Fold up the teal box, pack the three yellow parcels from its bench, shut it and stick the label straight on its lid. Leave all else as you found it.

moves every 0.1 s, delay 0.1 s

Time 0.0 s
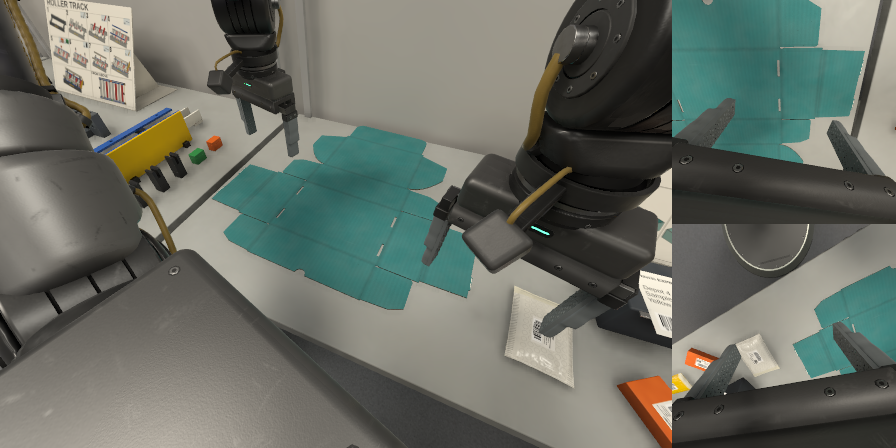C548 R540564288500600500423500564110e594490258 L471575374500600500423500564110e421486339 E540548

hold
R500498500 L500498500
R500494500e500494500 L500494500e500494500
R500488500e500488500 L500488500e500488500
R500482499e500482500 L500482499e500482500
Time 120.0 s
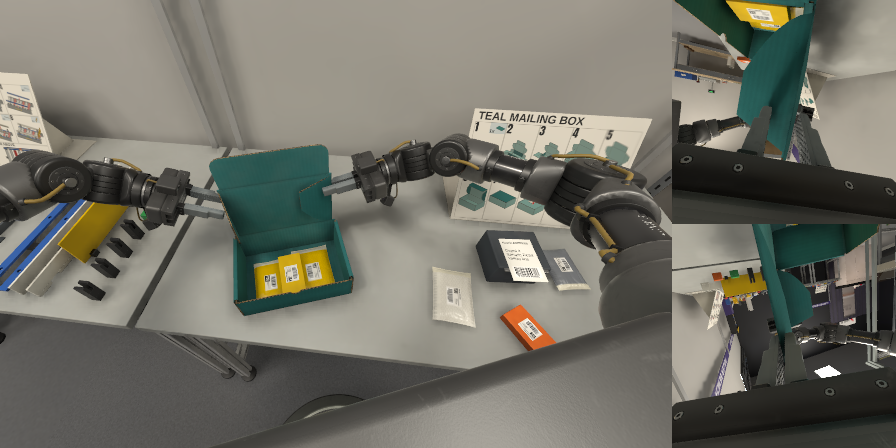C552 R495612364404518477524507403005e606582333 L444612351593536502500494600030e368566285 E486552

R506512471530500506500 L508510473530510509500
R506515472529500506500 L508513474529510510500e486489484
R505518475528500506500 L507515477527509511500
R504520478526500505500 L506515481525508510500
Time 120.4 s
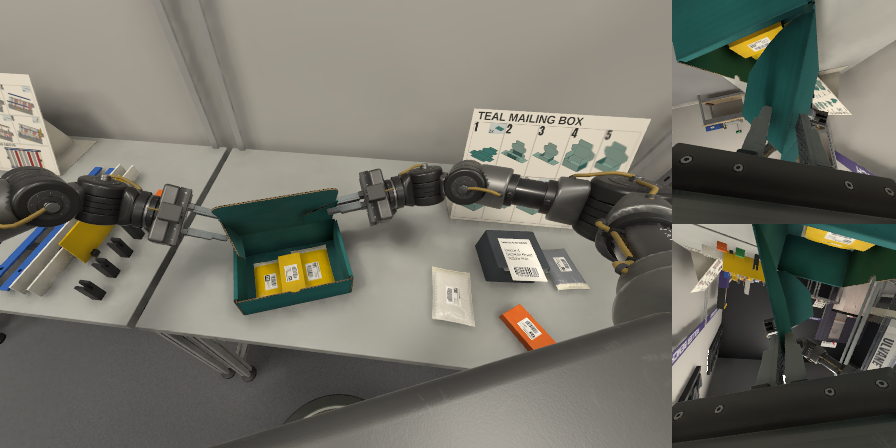C552 R497615352402516485521549415005e616585327 L448617339588547506518455588030e362563278 E486552

R504520483523500504500 L505515485522506509500
R503518487518500503500 L502511488518504508500
R501513493510500501500 L490497490510502505500
R500508498504500500500 L479480490505502504469
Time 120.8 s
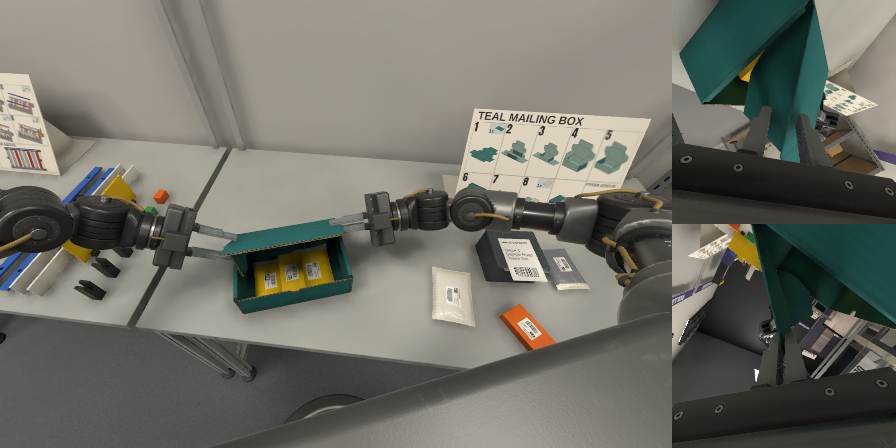C552 R499621346401513489517574434005e620588322 L449622333582556514532435569030e358561273 E486552

L479465483509506513500
L487457476516510525500
L505455476520512531500e504442504
L522460482520512530500e520439523
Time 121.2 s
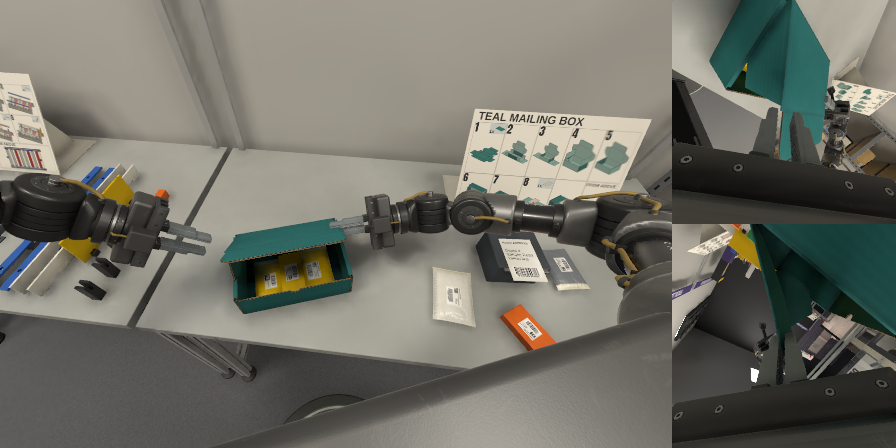C552 R499622345401513489517575436005e620589321 L442607325568571519554434553009e354548266 E486552

L542471495515510523500e537448545
L556483506509507516500
L563489512507505512500
L564491513507504511500
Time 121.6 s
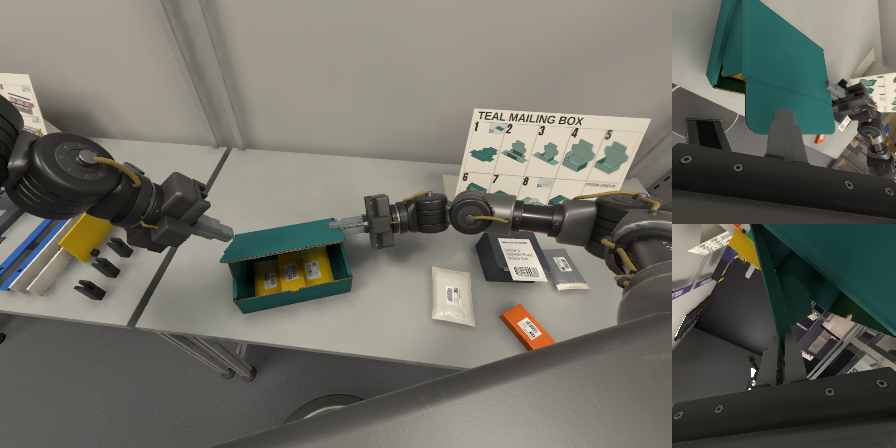C552 R499622345401513489517575436005e620589321 L460596323547584527578446532000e367527282 E486552

L564491512507504510500e579467546
L560494511507504510500e579469535
L546505509506503508500
L532517505504502505500
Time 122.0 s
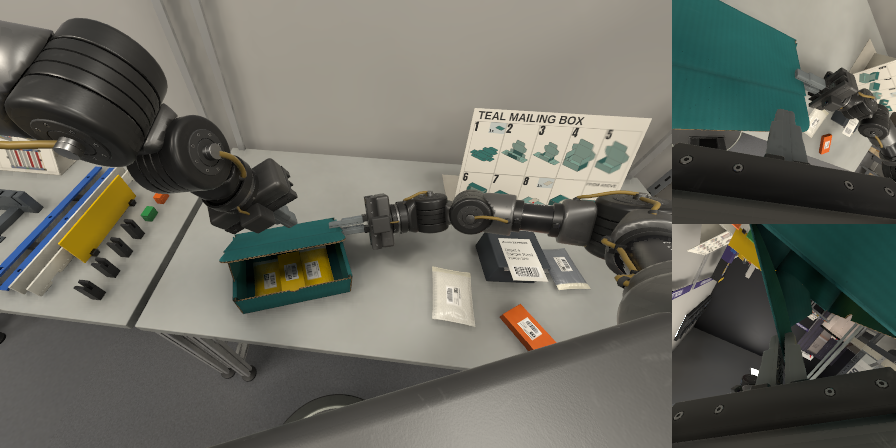C552 R498622345401513489517575436005e619589321 L486593328536587533587456522000e399514302 E486552

L516522496
L507521487
L503522482
L503524482
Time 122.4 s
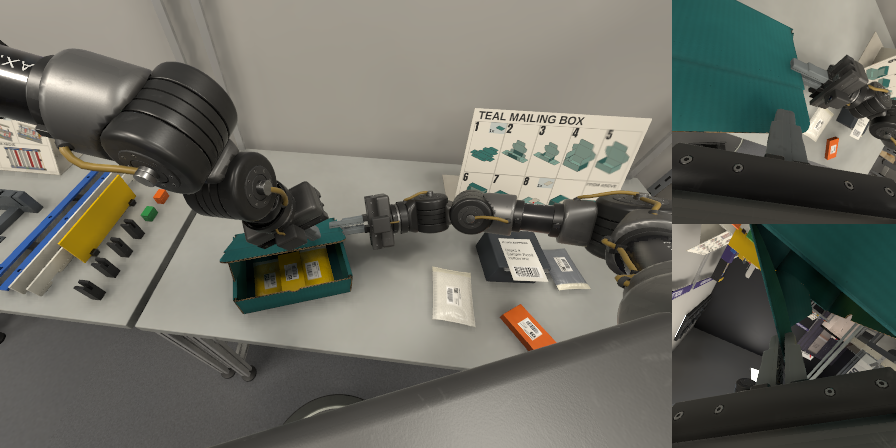C552 R499622345401513489517575436005e620589321 L493601325534588534588458520000e413516308 E486552

L503527487
L502529491
L500529496
L499528500e501522506
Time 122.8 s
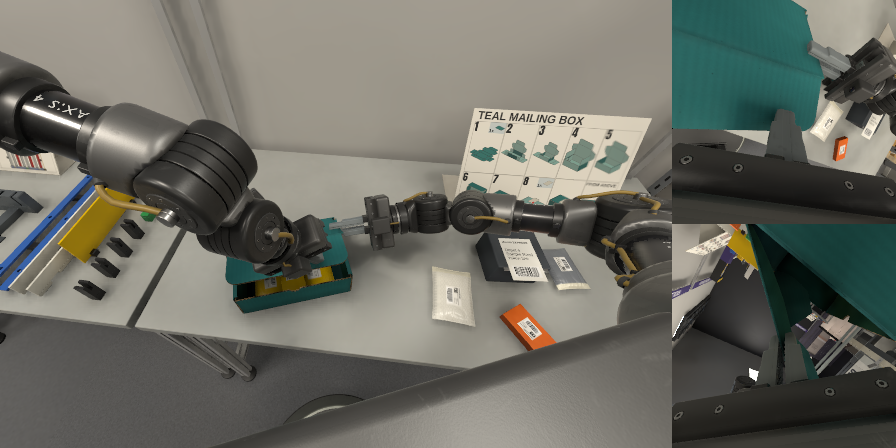C552 R499622345402513489517576437005e620589321 L494612321534587535588457520000e417524312 E486552

L498526505e498521504
L497522508e495522503
L496520511e492521502
L496518513
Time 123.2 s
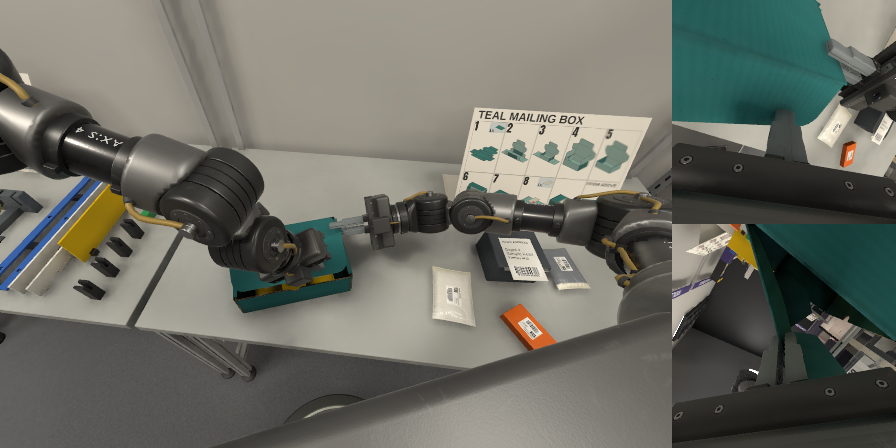C552 R499622345402514489517576437005e620589321 L494621323534587535588457520000e416533314 E486552

L496515512
R500501500499500500500 L497513510
R501508495507500502500 L498519504
R502515491516500504500 L500526497
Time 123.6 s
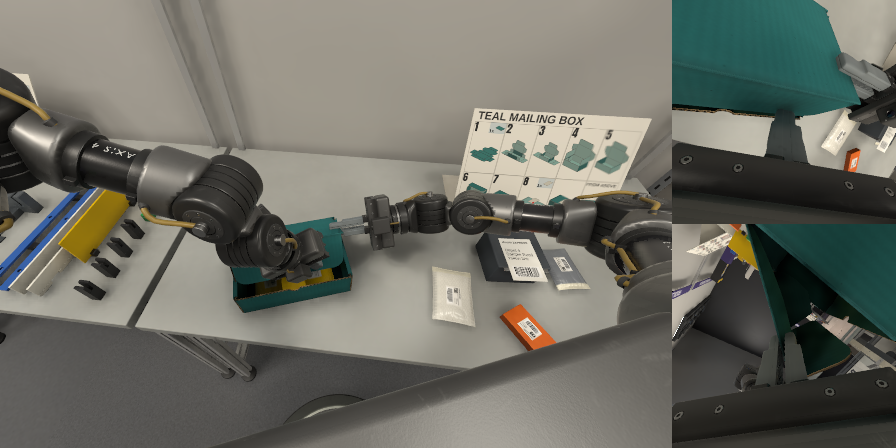C552 R499623345401513490517577438005e620589321 L493627327534587535588457520000e414540314 E486552

R502517490517500504500 L500525496
R502516492514500503500 L500517499
R502515493511500503500 L499511500
R501514494510500502500 L499507501
